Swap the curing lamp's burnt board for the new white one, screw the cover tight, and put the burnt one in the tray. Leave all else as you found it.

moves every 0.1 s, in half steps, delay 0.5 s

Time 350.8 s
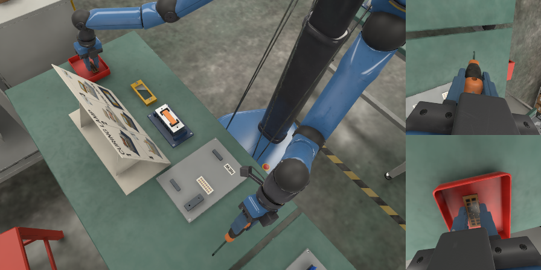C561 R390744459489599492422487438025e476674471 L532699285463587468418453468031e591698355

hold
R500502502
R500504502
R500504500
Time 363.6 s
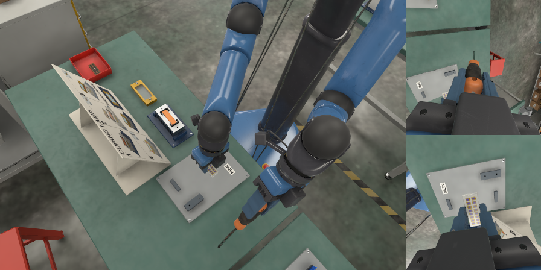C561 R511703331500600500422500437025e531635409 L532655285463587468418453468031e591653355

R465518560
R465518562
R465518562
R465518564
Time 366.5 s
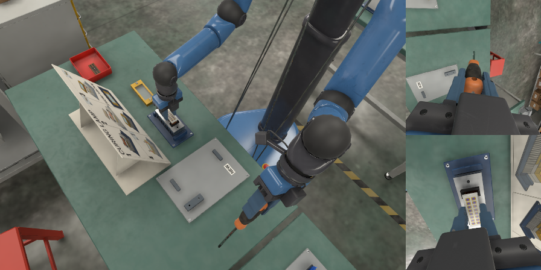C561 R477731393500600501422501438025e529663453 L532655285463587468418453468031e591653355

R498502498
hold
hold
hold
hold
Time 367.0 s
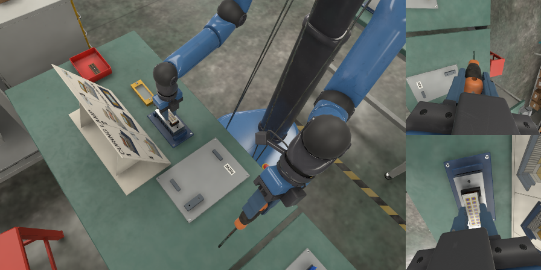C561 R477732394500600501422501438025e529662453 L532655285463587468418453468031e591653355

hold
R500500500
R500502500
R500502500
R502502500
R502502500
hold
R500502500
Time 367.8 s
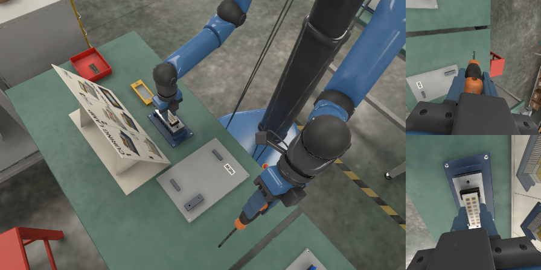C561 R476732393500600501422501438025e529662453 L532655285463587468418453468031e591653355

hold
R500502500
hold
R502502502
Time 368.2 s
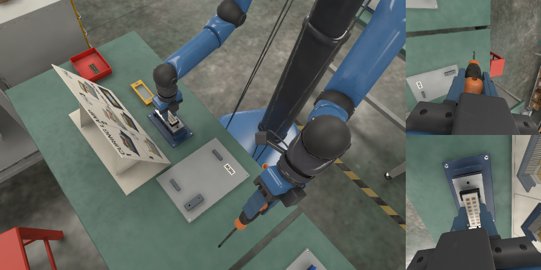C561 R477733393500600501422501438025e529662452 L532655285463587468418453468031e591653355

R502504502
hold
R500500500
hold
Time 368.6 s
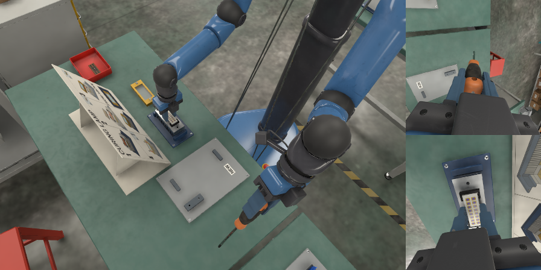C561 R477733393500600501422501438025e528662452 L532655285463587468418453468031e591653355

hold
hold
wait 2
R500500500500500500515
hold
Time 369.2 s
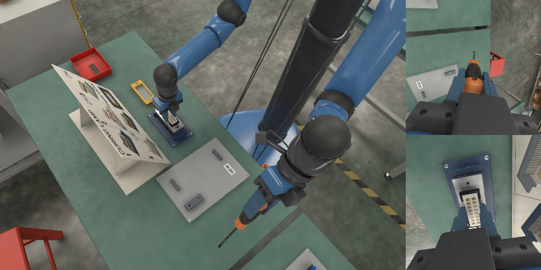C561 R477733393500600501422501438025e529662452 L532655285463587468418453468031e591654355

hold
hold
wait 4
R500488502
R500478502
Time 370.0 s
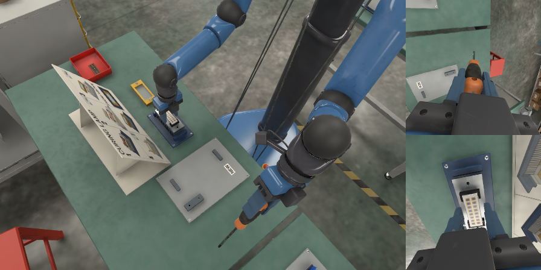C561 R477733393500600501422501438040e528662452 L532655285463587468418453468031e591653355

R498472506
R493472512500500500504
R485478521
R480488529500500500508
R474496535
R468500540500500500504
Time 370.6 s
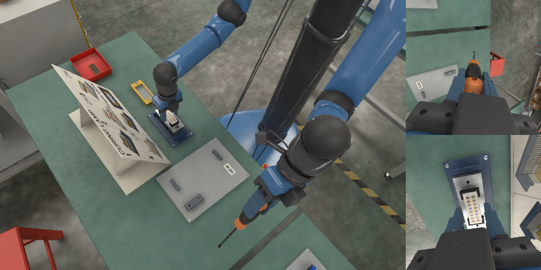C561 R477730393500600501422501438040e529663453 L532655285463587468418453468031e591653355

R466502540
R466502542500500500504
R466502542
R468502540500500502505
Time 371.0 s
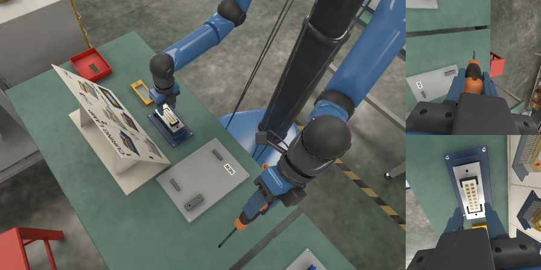C561 R473726398500600501422501438048e529663456 L532655285463587468418453468031e591653355

R468502540
R468502542500500500504
R470504542
R470504540500500500503
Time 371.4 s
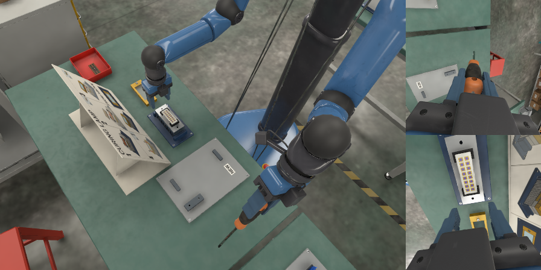C561 R465727408500600501422501438056e527663458 L532655285463587468418453468031e591653355

R470510538
R472516536
R478526531500500502500
R481532525
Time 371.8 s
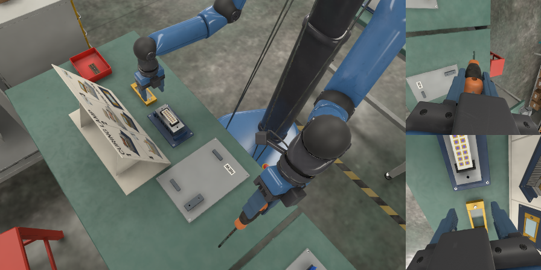C561 R458727417500600500422500438065e525663461 L532655285463587468418453468031e591653355

R483536521
R485536519
R489530515
R493522510
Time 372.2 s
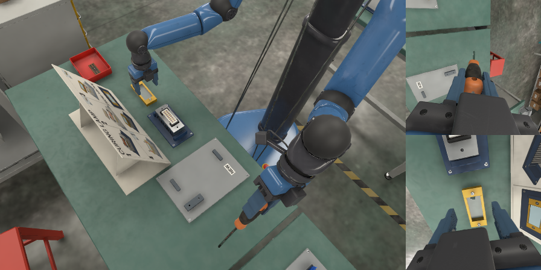C561 R452730425500600500422500438068e522663462 L532655285463587468418453468031e591653355

R496510506
R498502502
hold
hold
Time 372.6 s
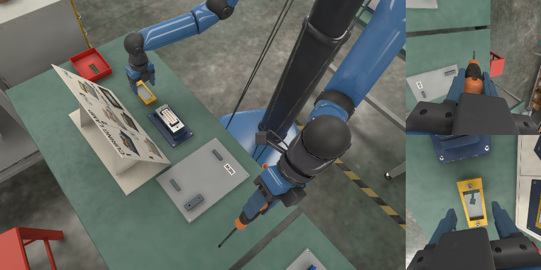C561 R448738429500600500422500437068e519662462 L532655285463587468418453468031e591653355

R500502500
R502508500
R502514500
R500520500
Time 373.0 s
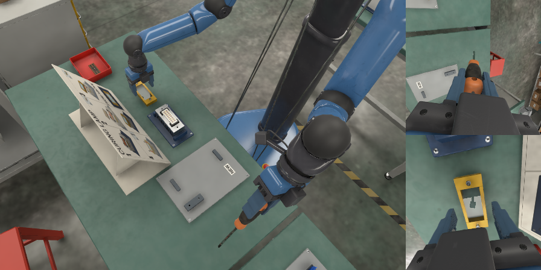C561 R447741430499600500422500438068e518661462 L532655285463587468418453468031e591653355

R500522500
R500522500
R500518500
R500512500
R500506500
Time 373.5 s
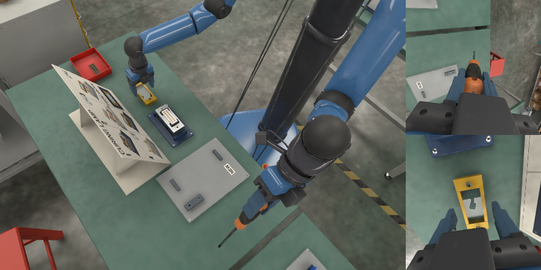C561 R447743430499600500422500438068e517661462 L532655285463587468418453468031e591653355

hold
hold
R502498500500500500496
hold
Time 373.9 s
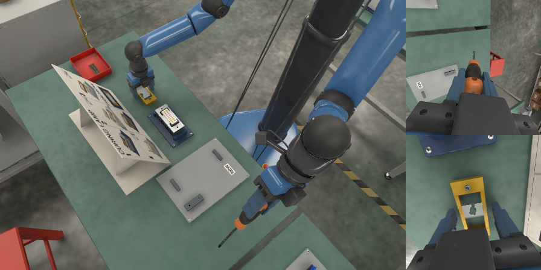C561 R447748430499600500422500438068e515660461 L532655285463587468418453468031e591653355

hold
R500500502500500500496
hold
R500500500500500500496
hold
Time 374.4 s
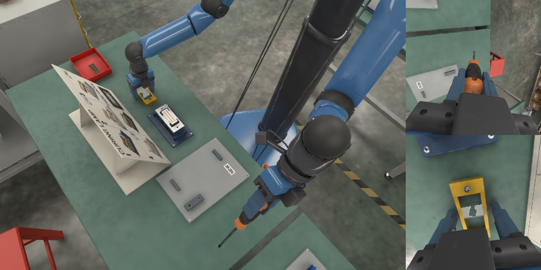C561 R447748430499600500422500438067e515660461 L532655285463587468418453468031e591653355

R500498500500500500496
hold
R500500500500500500496
hold
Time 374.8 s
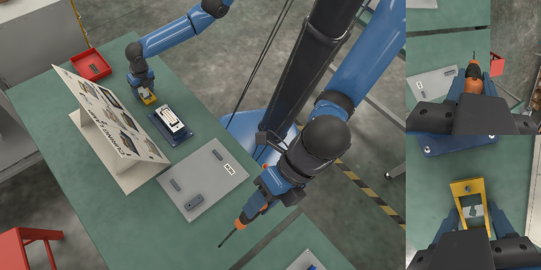C561 R447748430499600500422500438056e515660461 L532655285463587468418453468031e591653355

R500500500500500500496
hold
hold
hold
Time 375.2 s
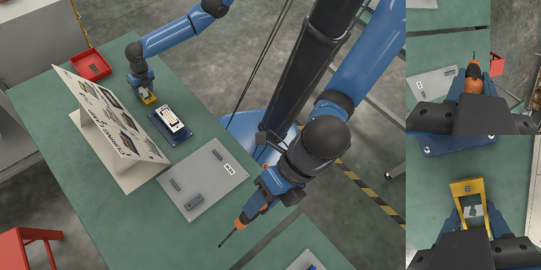C561 R447748430499600500422500438050e515660461 L532655285463587468418453468031e591653355

hold
R502490500
R502480500
R502468498
R504458496
R504454496
R504452498
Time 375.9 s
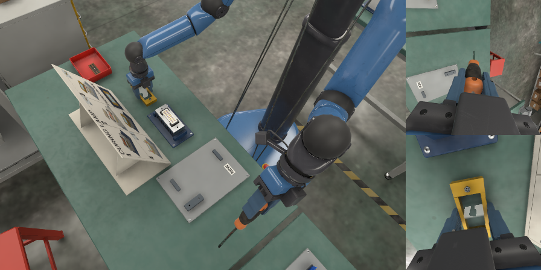C561 R448748430500600500422500438050e516660461 L532655285463587468418453468031e591654355

R506450498
R506452498
R506456494
R509462487
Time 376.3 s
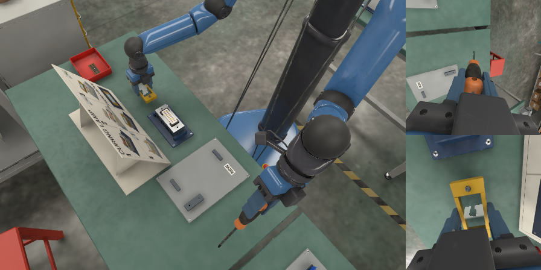C561 R448739429499600500422500438050e519662462 L532655285463587468418453468031e591653355

R515472481
R521480475
R526488469
R530496462
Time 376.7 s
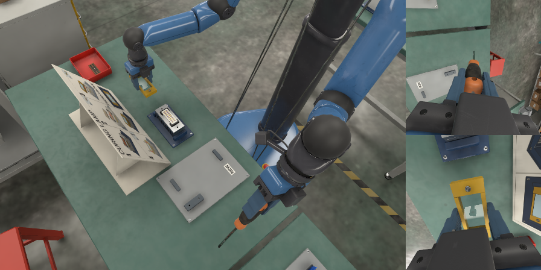C561 R449729428499600500422500438050e521663463 L532655285463587468418453468031e591653355

R530498460
R530498460
R530496462
R530496462
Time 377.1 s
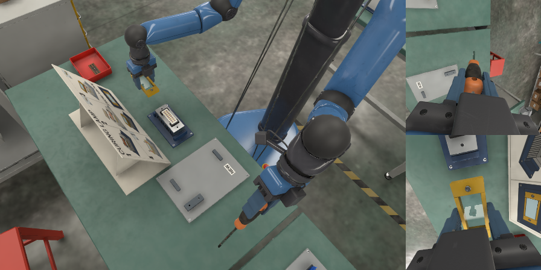C561 R453724423499600500422500438050e523663462 L532655285463587468418453468031e591653355

R528496462
R530498462
R530496462
R530496464
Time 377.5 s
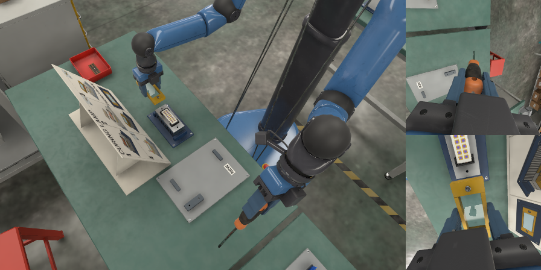C561 R460724414499600501422500438050e526663460 L532655285463587468418453468031e591653355

R530496464
R532496462
R530498464
R526504469
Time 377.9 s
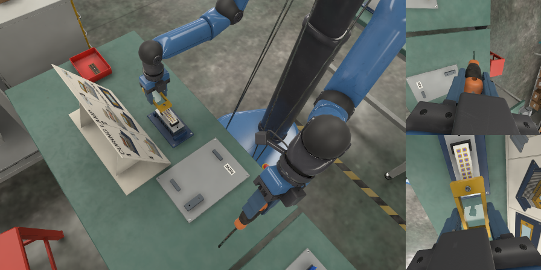C561 R467724405499600501422500438050e528663458 L532655285463587468418453468031e591653355

R519516477
R513522485
R508524492
R504520498
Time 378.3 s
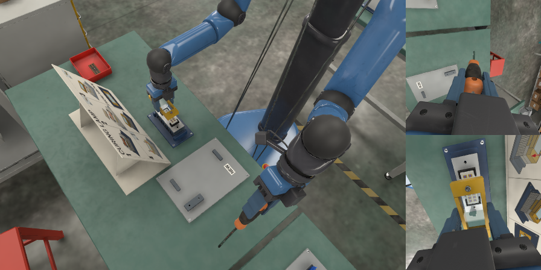C561 R473724397499600501422500438050e529663455 L532655285463587468418453468031e591653355

R502510500
hold
R500498502
hold
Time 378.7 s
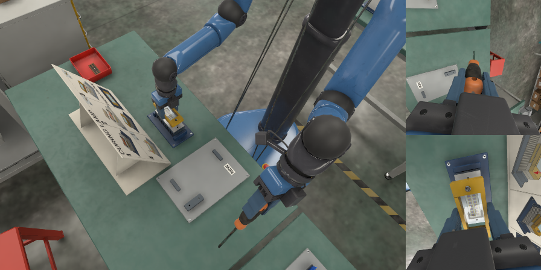C561 R476728393500600501422500438050e529663453 L532655285463587468418453468031e591653355

hold
hold
R502500498
R504502496
R504504496
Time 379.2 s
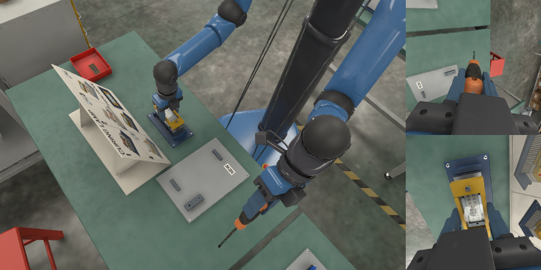C561 R477730393500600500422500438050e529663453 L532655285463587468418453468031e591653355

R504502496
hold
hold
hold
hold
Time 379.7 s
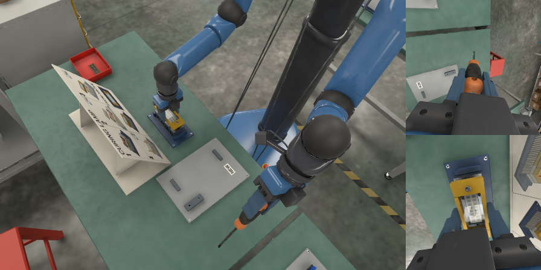C561 R477731393500600500422500438050e529663453 L532655285463587468418453468031e591653355

hold
R500500502
hold
R500500502
R500500500
R500502500
R500502500
hold
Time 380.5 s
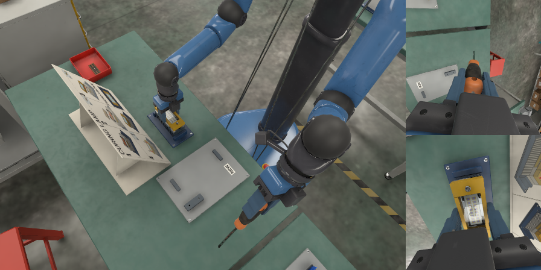C561 R477731393500600500422500438050e529663453 L532655285463587468418453468031e591653355

R500500500
R500502500
R502502500
R502502500
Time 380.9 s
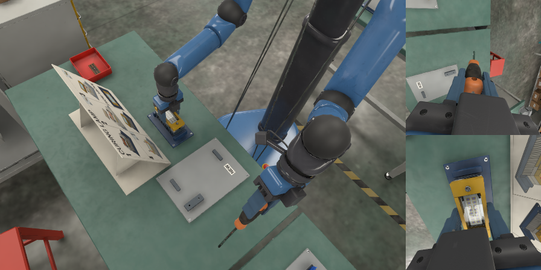C561 R477732393500600500422500438050e529663453 L532655285463587468418453468031e591653355

R502502502
R500502502
R500502502
R500502500
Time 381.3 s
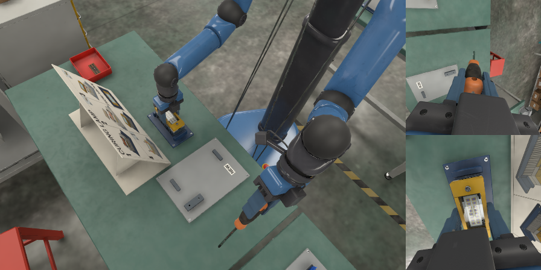C561 R477732393500600500422500438050e529662453 L532655285463587468418453468031e591653355

hold
R500500500
hold
R500502502
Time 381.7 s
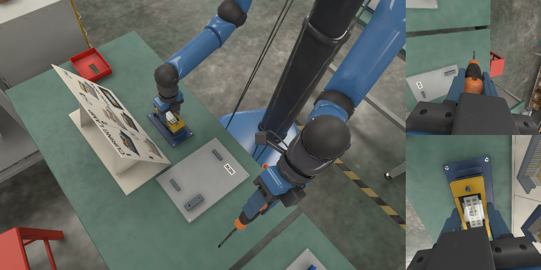C561 R477733393500600500422500438050e529663453 L532655285463587468418453468031e591653355

R500504502
R500498500
hold
hold
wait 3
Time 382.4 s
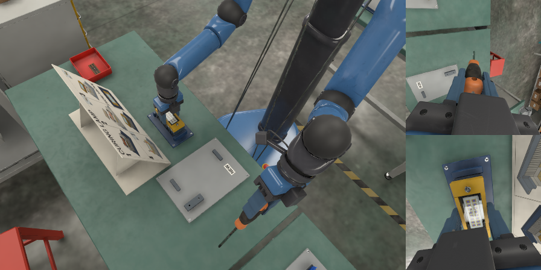C561 R477734393500600500422500438050e529662453 L532655285463587468418453468031e591653355

R500498500500500500518
R500500500
hold
hold
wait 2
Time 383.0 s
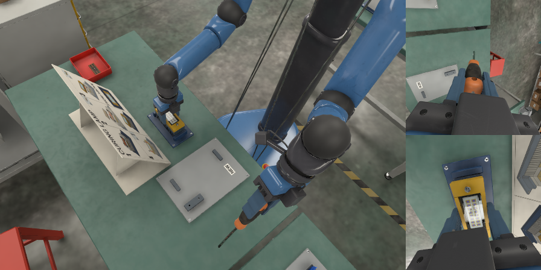C561 R477734392500600500422500438050e529662452 L532655285463587468418453468031e591653355

hold
hold
R500492502 L497504514
R500484502 L488508529502500498500
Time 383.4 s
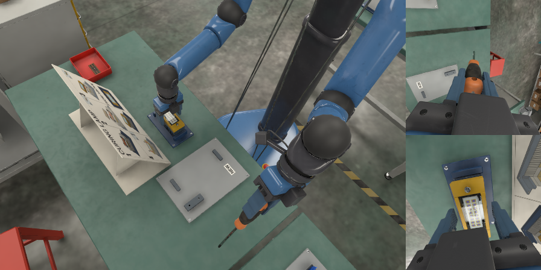C561 R477734392500600500422500438068e529662452 L532655285463587468418453468031e591653355

R500478502 L478512543504500496500
R500474502 L469516554506498494500
R498474504 L467520560506498494500
R496476506 L467520560508500494500
R493480510496500496500 L467520562508500494500
R489486513492500492500 L468522566506500494500
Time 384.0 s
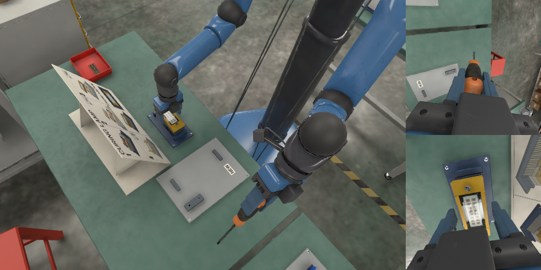C561 R477731393499600500422500438068e529663453 L530656289464588468417454467031e590655358

R485490517489500491500 L470520566506500494500
R485492521489498491500 L469518564508500494500
R483494523489498491500 L469520564508500494500
R483494523489500491500 L468520566506500494500
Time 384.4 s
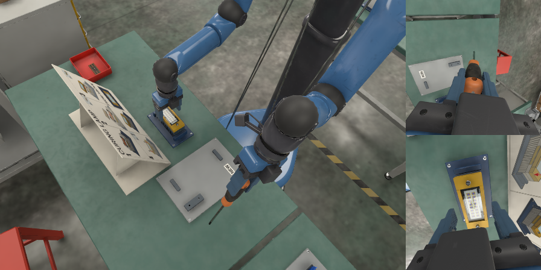C561 R476726393500600500422500437068e529663454 L523661302469591473415460465031e587656364

R483494523490500493500 L468520566506498494500
R483496523490498493500 L469522564508498494500
R485496523489498491500 L471522564508500496500
R485494523489500491500 L472522566506500496500
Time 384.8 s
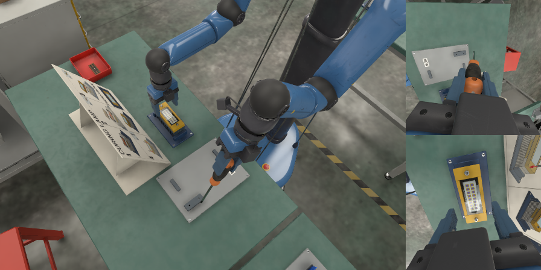C561 R473724397507599492423500437068e528663457 L516665317474594477414467463031e584657370

R483494523487500491500 L468522566506500494500
R483494523487500491500 L467520564508500494500
R483494523489500491500 L467518564508500494500
R483496523490498493500 L467516564508500494500
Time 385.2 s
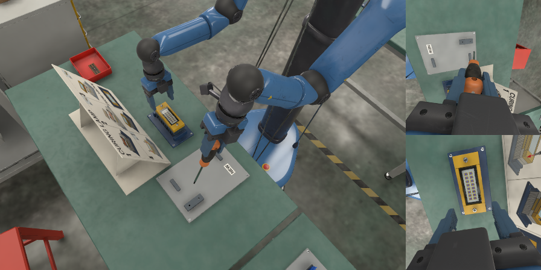C561 R469723403514598484423500436068e526663460 L509670331479596481412473460031e581657375

R483496523490498493500 L468514566508500492500
R483494523489500491500 L470512568508500492500
R483494523489500491500 L470510568508500492500
R483494523489500491500 L472508570508500492500
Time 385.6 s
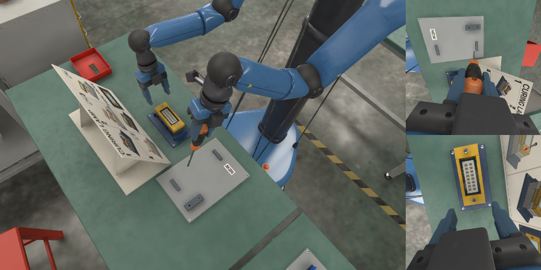C561 R466722408521595475423500436068e523663462 L502675345483598486411479459031e577656379

R485494523489500491500 L470506570508500492500
R483494523489498491500 L471508564510500491500
R483494521490498493500 L471508562510500491500
R487494519492500492500 L477510559508500494500
